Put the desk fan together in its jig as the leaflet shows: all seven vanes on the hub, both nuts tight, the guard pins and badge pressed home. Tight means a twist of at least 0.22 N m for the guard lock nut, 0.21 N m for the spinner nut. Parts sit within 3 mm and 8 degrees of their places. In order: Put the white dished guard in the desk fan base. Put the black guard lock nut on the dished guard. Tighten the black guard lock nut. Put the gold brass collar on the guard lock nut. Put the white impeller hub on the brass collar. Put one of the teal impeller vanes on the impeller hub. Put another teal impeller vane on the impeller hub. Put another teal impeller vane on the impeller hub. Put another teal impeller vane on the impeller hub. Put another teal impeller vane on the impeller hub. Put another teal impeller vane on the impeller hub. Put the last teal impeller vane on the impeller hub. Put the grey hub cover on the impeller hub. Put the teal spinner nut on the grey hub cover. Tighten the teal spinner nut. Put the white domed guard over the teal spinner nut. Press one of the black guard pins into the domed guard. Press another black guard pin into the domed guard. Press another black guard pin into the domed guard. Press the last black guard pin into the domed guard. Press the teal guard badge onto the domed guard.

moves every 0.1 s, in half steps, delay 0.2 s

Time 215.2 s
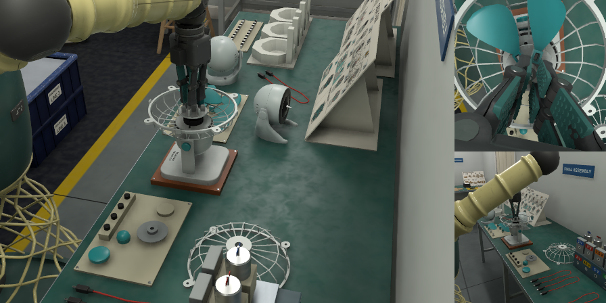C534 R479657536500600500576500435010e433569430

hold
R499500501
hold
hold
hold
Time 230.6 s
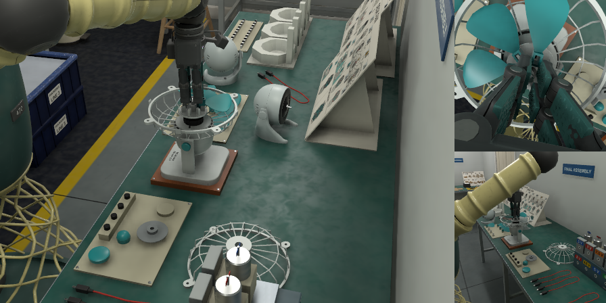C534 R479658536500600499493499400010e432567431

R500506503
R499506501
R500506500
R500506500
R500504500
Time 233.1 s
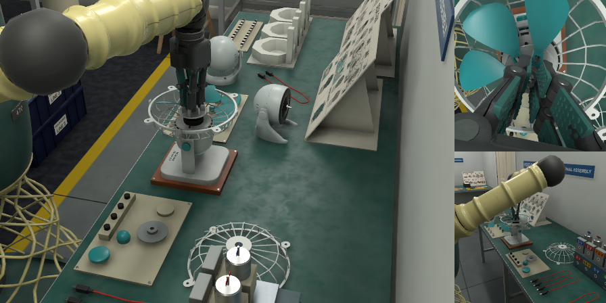C534 R479660536500600500576500435010e438579426

hold
R500500500500500500515
R500500500500500500509
hold
hold
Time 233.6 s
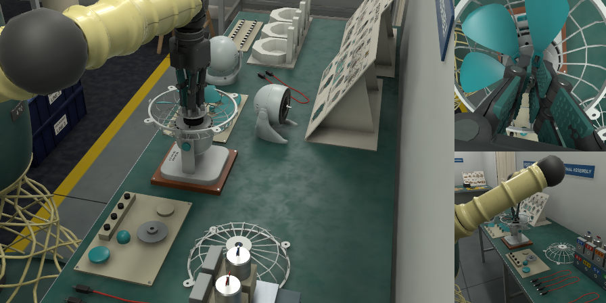C534 R479660536500600500576500435013e438579426

hold
hold
R501496501
R501492501500500500503
R501492501
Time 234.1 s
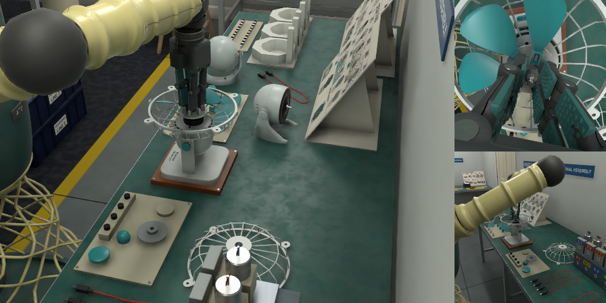C534 R479660536500600500576500435019e438579426

R500492500
R500496500500500500496
hold
R500500500500500500488
hold
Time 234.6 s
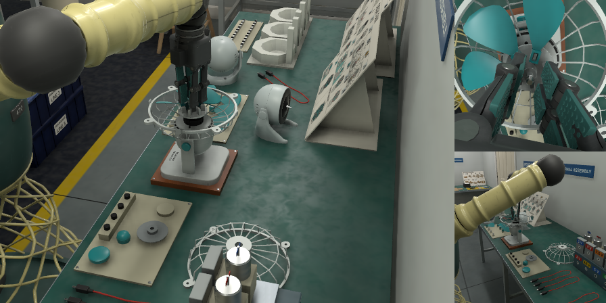C534 R479658536500600500576500435022e437579426

hold
hold
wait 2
R499500501500500500503
R499500501500500500503
R500498500500500500503
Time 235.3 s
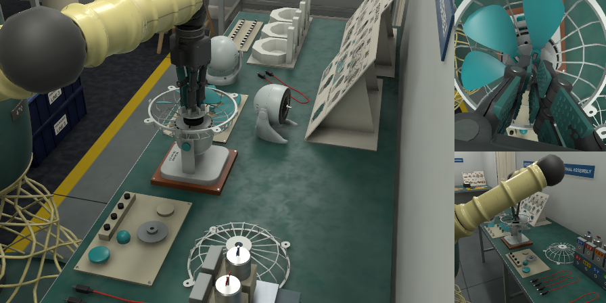C534 R479658536500600500576500435009e437579426

R500498500500500500495
hold
hold
hold
hold
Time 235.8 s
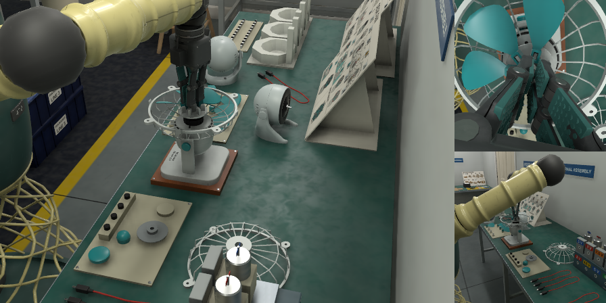C534 R479658536500600500576500435005e437579426

R501502501
R501504501
R500506500
R497506500
R499504501
R500502500
R500502500
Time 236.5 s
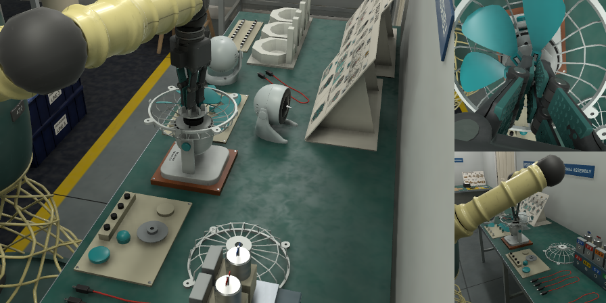C534 R479659536500600500576500435005e438579426

R500502500
R500504500
hold
R499504501
R499504501
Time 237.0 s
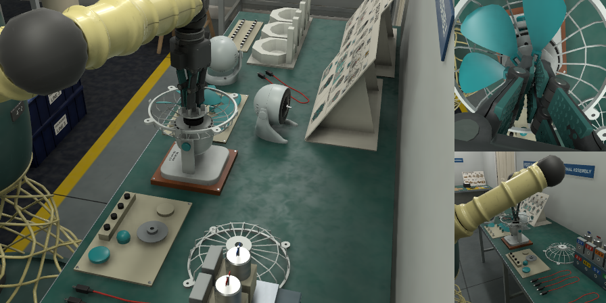C534 R479660536500600500576500435005e438579426

R499506501
R499508501
R500500500
hold
hold
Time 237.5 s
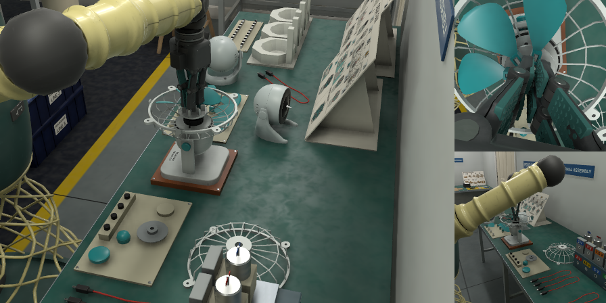C534 R479660536500600500576500435005e438579426

hold
hold
hold
hold
hold
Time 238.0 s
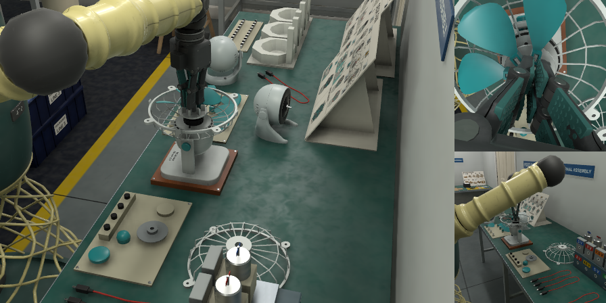C534 R479660536500600500576500435004e438579426

hold
hold
hold
hold
hold
